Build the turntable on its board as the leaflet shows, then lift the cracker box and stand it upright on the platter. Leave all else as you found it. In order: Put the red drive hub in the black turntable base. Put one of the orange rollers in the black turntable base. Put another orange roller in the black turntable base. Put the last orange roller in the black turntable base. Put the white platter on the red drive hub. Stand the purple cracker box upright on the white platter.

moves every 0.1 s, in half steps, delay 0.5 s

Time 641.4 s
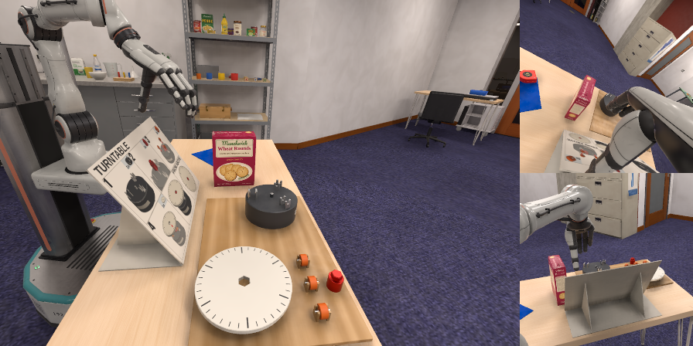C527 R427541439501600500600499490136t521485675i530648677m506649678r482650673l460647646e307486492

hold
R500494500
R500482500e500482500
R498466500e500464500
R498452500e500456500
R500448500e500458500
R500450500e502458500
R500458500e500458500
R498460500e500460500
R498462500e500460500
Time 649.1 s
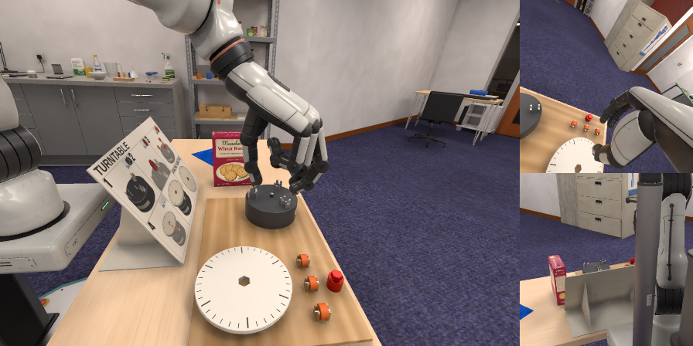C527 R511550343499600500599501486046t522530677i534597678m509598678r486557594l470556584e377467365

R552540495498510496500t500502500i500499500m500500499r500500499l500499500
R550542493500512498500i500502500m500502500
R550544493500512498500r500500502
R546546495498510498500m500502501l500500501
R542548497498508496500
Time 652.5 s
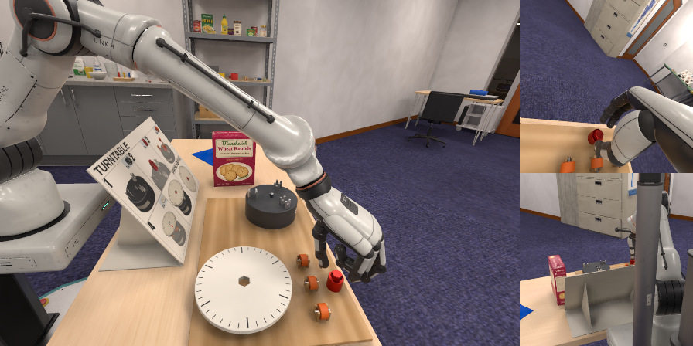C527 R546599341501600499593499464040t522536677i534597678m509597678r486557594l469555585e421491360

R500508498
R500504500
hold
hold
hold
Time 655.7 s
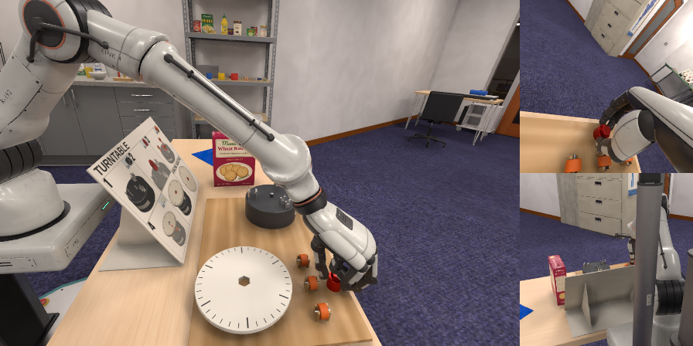C527 R546606341501600499593499464026t522544676i533591678m508590678r486560580l469559572e423494360

R498430502
R496434504
R493444513
R486458525
R477472540
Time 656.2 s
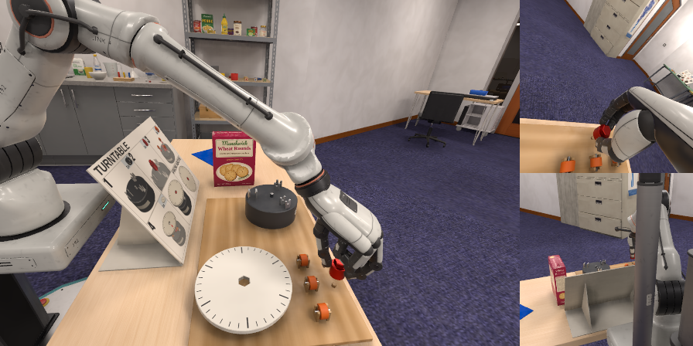C527 R546595341501600499593499464025t522544676i533591677m509590678r486561579l469559572e419490361

R471484550
R470492556
R470496558
R470496558
R468496558
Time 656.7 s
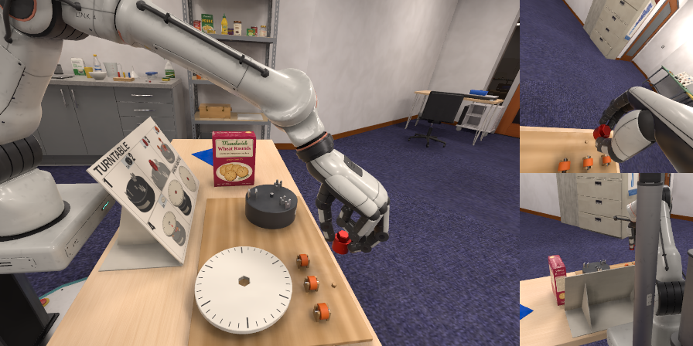C527 R544579344501600499593499464025t522544676i533591677m509590678r486561579l469559572e414485362

R466496560
R466498562
R468498562
R470498560
R470498560
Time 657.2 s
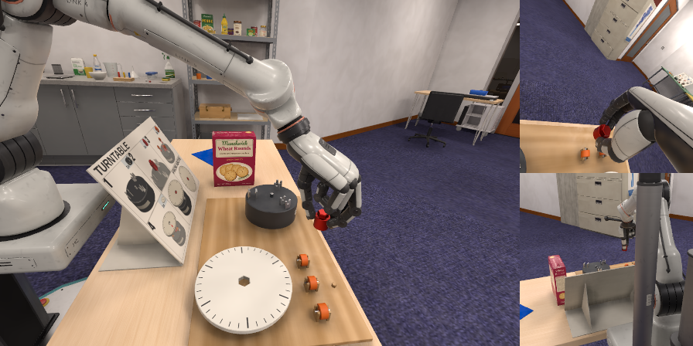C527 R537577359501600499593499464025t522544676i533591677m509590678r486561579l469559572e406479368

R470498558
R468498558
R466498560
R466498560
R468498560
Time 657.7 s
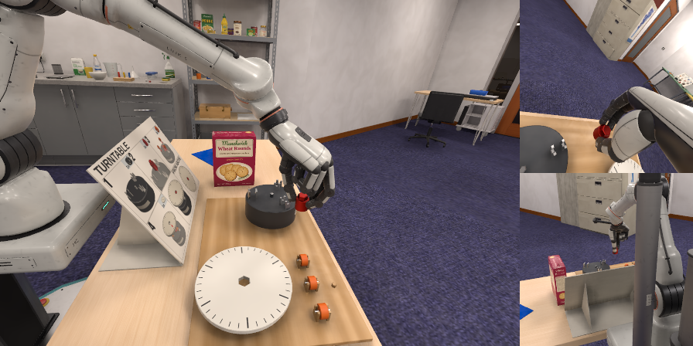C527 R528577376501600499593498464025t522544676i533591677m509590678r486561579l469559572e400475373

R470498560
R472500554
R475510546
R482520531
R489528519
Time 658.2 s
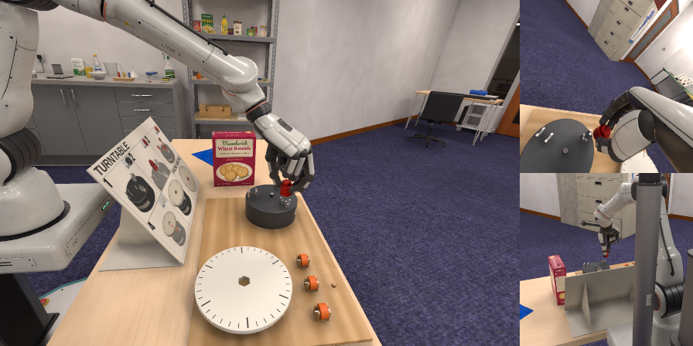C527 R520577393501600499593499464025t522544676i533591677m509590678r486561579l469559572e394473378

R495530508
R496526502
R498516500
hold
R498500498
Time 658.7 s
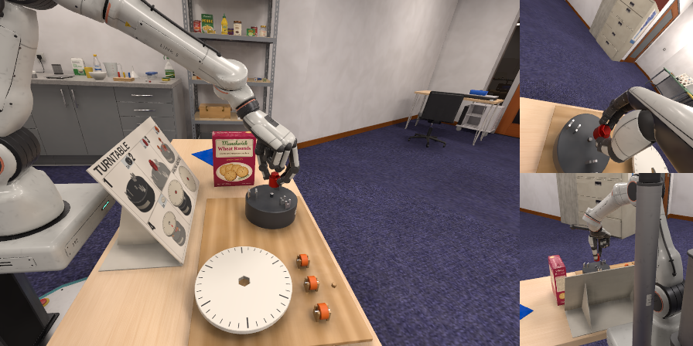C527 R513579406501600499593499464025t522544676i533591677m509590678r486561579l469559572e392473381

hold
hold
Rt499514496
hold
hold
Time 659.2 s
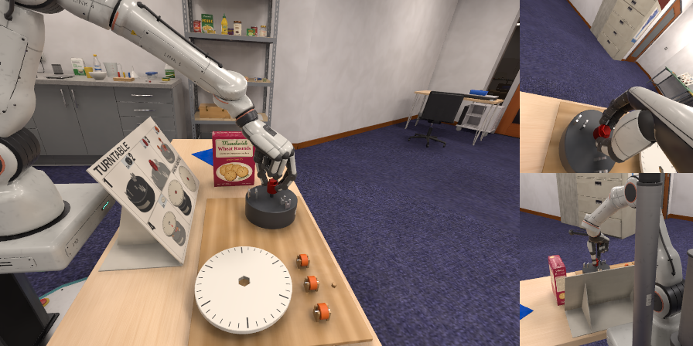C527 R512585408501600499593499464025t522544676i533591677m509590678r486561579l469559572e394474383

R500496498
hold
hold
R498498498
hold
R498498498
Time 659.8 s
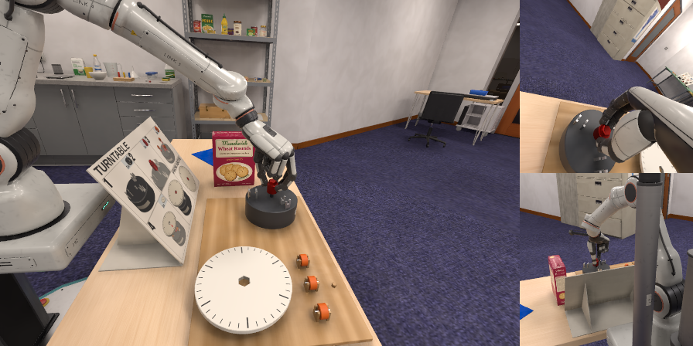C527 R512586408501600499593499464025t521544676i533591677m509590678r486561579l469559572e394474383

R498498498498500500500
R498500496
R498502496498500500500
R498500496496500502500
R498498498
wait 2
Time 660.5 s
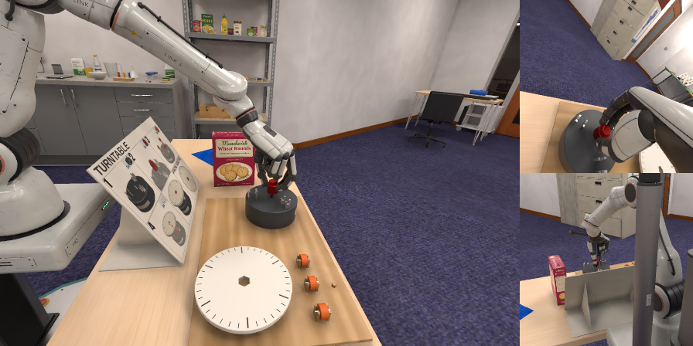C527 R513586408500600498593499464025t521544676i533591677m509590678r486561579l469559572e394474383

hold
R496500500
R496502500
R498502500
R498502498
R498502498
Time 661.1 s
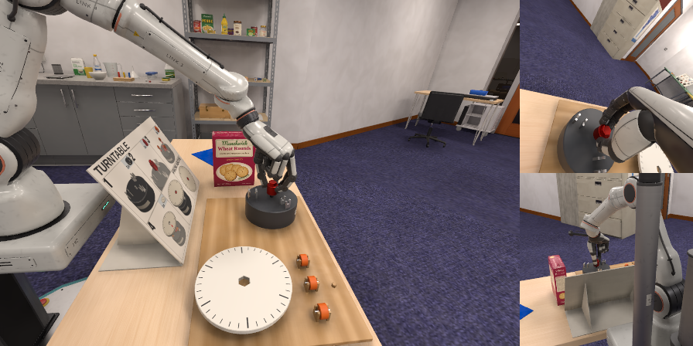C527 R512586407499600497593499464025t521544676i533591677m509590678r486561579l469559572e395474383

hold
R498502498
R498504498
R498502498
R498502498
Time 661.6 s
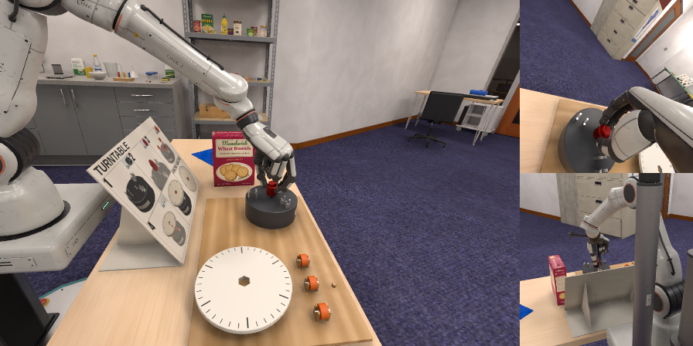C527 R512587407499600497593499464025t521544676i533591677m509590678r486561579l469559572e395475383

Rt501513497i500494499
R498502498
hold
R498502498
R496502498
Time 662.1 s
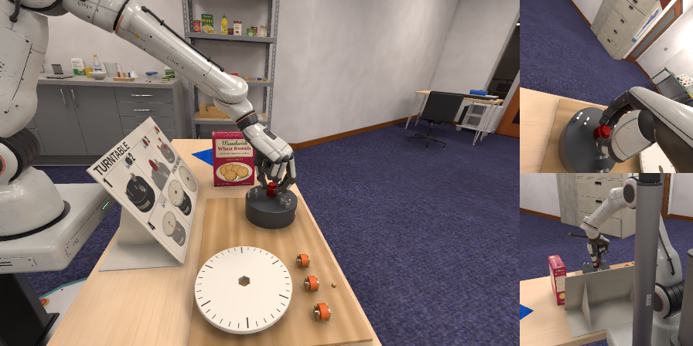C527 R512588407499600497593499464025t521544676i533591677m509590678r486561579l469559572e396475383

R496502498
R498502498
hold
hold
R496500498
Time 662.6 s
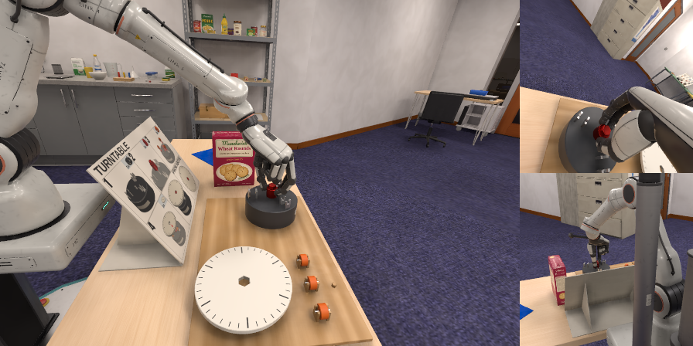C527 R512589407499600497593499464025t521544677i534591678m509590678r486561579l469559572e396475384

R496502498
R498502498
R498504498
hold
hold
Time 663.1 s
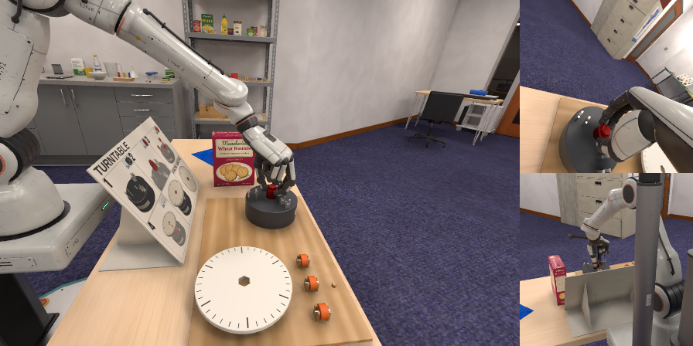C527 R512590407499600497593499464025t521544677i534591678m509590678r486561579l469559572e396475384

R498498498
hold
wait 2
R498498498
hold
hold
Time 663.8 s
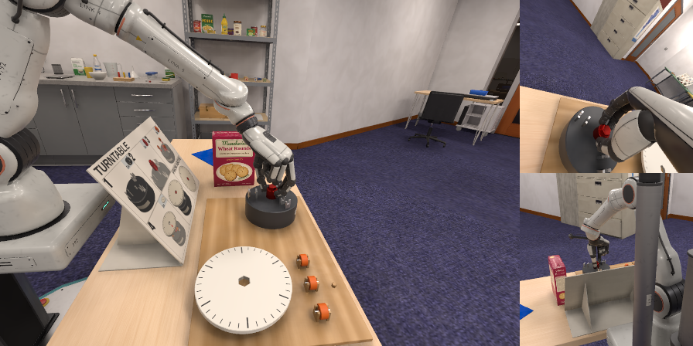C527 R512590407499600497593499464025t521544677i534591678m509590678r486561579l469559572e396475384

hold
Rt500509498i499496499m500494498
Rt500503499i500499499m500498499
Rt500499500i500501500m500501500
Rt500499500i500501500m500501500r501500500l499500500
Rt500498500i500502500m500502500
Rt500498500i500503500m500502500
Rt500496500i500504500m500504500r499500500l501500500
Ri500502500r499499501l501499501
Ri500499500r499499502l501500504
Rr500497509l501498507
hold
Rl501498504
R496494498
R496484498
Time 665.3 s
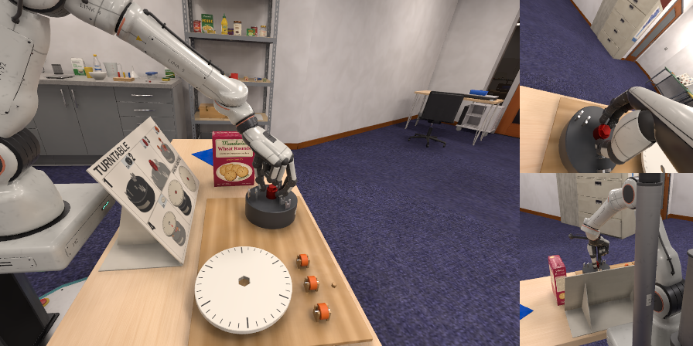C527 R512590407499600497593499464035t521539677i534596678m509595678r486561580l468559572e396475384

R498472498i499501500r500500502l501500502
R498464498
R498460498r500500503l500500502
R498462498l500500502
R500468498r500499502l500500502
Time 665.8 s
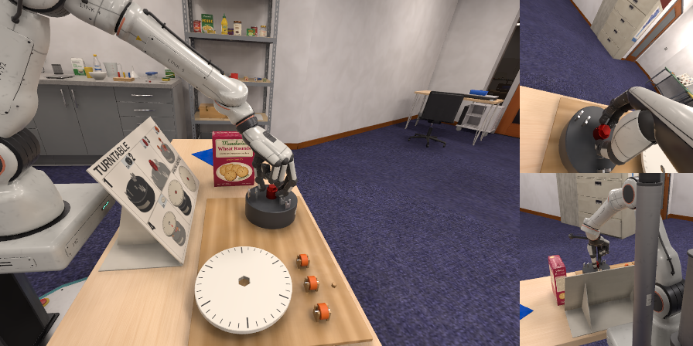C527 R512590407499600497593499464035t521538677i534594678m509596678r486558589l469556580e396475384

R498476498r500499502
R498482500l501499501
R498490500l501499501
hold
hold
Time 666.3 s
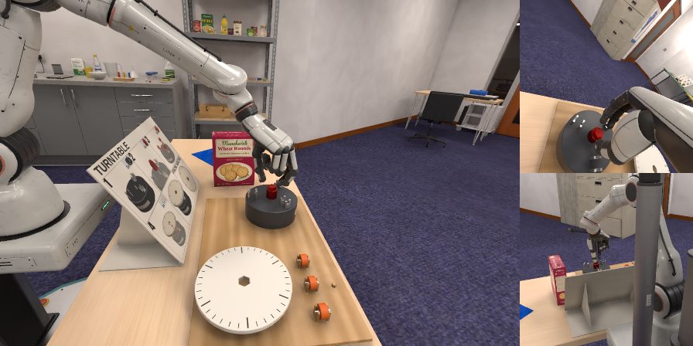C527 R512581407500600497593499464036t521538677i533595678m509596678r486558592l469556582e393473382

hold
Rt500493501i500509502m500493496
Rt499476503i496527504m498475477
Rt500463502i494538502m499467452
Rt501461499i493540497m501476438
Rt501469495i492527494m502491458
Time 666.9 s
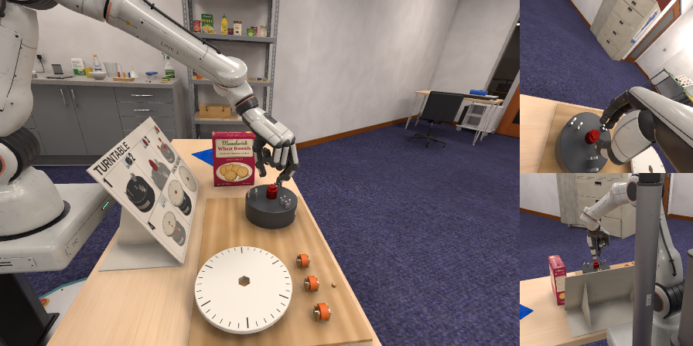C527 R512577407499600497593499464036t521538677i533595678m509596678r486557593l470555584e391473382

Rt500482496i494513496m501499482
Rm500501493
Rm500501495
Rm500501496
Rt500504501i500497501
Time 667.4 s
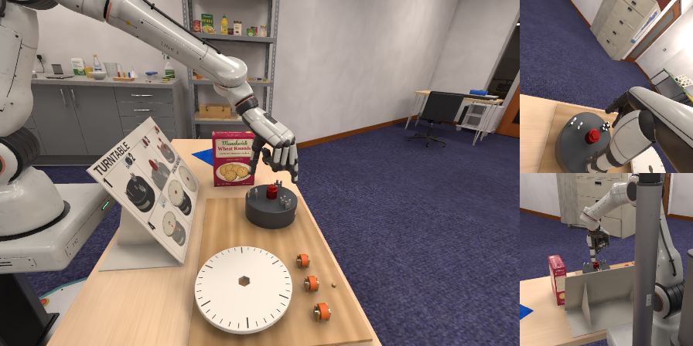C527 R512577407499600497593499464083t522497678i527641679m508561619r486557593l470555584e391473382

R500498496500502500500t500510502i499491502
R501498490500504500500t500515501i499488501
R505498484500508498500t500513500i500489500
R507498478502512498500t500510500i500490500
R508498467502516500500t500510500i500488500
R511500461500520500500t500513500i500488500
